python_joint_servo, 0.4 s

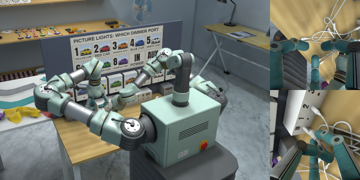R joints 109 3 -125 105 -151 76 105, 582 27 71, 70 3 -71, -71 10 -70, 19, tips 0 28 103, 9 3 148, -15 5 150. L joints 109 43 -91 115 -116 113 33, 456 188 192, 12 -1 -99, 99 -4 12, 28, tips 0 22 132, 19 -11 133, -19 -11 132. Torso joints 278. Base. Camera -667 623 924, 76 -45 -47, -51 -86 0
right.servo_j([1.897, 0.045, -2.190, 1.838, -2.634, 1.335, 1.825])
right.gripper.move(0.019)
right.move_thumb(0.000, 0.028, 0.103)
right.move_index(0.009, 0.003, 0.148)
right.move_middle(-0.015, 0.005, 0.150)
left.servo_j([1.903, 0.749, -1.590, 2.007, -2.025, 1.969, 0.577])
left.gripper.move(0.028)
left.move_thumb(0.000, 0.022, 0.132)
left.move_index(0.019, -0.011, 0.133)
left.move_middle(-0.019, -0.011, 0.132)
torso.move(0.278)
base.move(0.000, 0.000, 0.000)

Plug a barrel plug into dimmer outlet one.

right.servo_j([1.819, 0.005, -2.237, 1.677, -2.624, 1.291, 1.785])
right.gripper.move(0.004)
right.move_index(0.000, 0.002, 0.144)
right.move_middle(-0.006, 0.004, 0.147)
left.servo_j([1.885, 0.777, -1.590, 1.985, -1.977, 2.041, 0.698])
left.move_middle(-0.019, -0.010, 0.132)
torso.move(0.282)
